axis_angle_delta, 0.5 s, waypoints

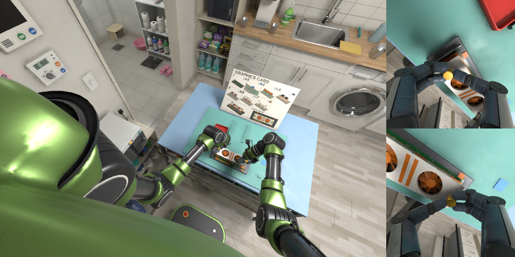R 518 -89 76, 1 0 -100, 62 -78 1, 7, tips 0 -14 128, 12 10 130, -12 9 130. L 523 76 75, -1 0 -100, 77 -64 -1, 7, tips 0 11 128, 12 -11 130, -12 -13 130. Base. Camera 97 32 956, 47 24 -85, 46 -89 0

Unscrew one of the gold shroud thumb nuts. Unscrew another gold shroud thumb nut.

right position: -0.2 0.0 0.1; rotation: 0.00 0.10 0.99 4.7; gripper: 0.0; thumb: 0.0 0.7 -0.5; index: 0.0 -0.8 -0.4; middle: 0.0 -0.6 -0.3
left position: 0.1 0.0 0.1; rotation: -0.05 -0.17 0.98 4.7; gripper: 0.0; thumb: 0.0 -0.8 -0.5; index: 0.0 0.6 -0.3; middle: 0.0 0.8 -0.4
base: 0.0 0.0 0.0
